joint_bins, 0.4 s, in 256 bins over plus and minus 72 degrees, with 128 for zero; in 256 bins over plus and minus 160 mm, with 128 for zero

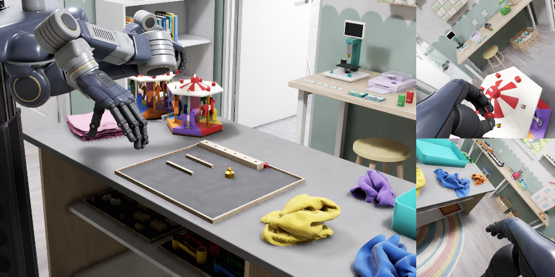R joints 3 106 62 109 -76 -112 -86, 297 -469 386, 2 0 -100, 94 -34 2, 96, tips 15 -12 123, 21 106 124, 4 106 125, -13 107 122, -28 104 102. L joints 92 56 -41 92 40 -89 6, 337 632 249, 7 5 -100, -75 -65 -8, 8, tips 15 -35 125, 24 -57 125, 6 -58 126, -10 -42 58, -21 -41 52. Torso joints 576. Base. Camera 502 -1612 816, -2 94 -35, 100 3 2

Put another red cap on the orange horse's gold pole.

128 128 128 128 128 128 128 255 128 128 128 128 128 128 128 128 128 128 128 128 128 128 128 127 127 132 124 127 128 123 0 128 128 128 128 128 128 128 128 128 128 128 128 128 128 128 129 128 128 128
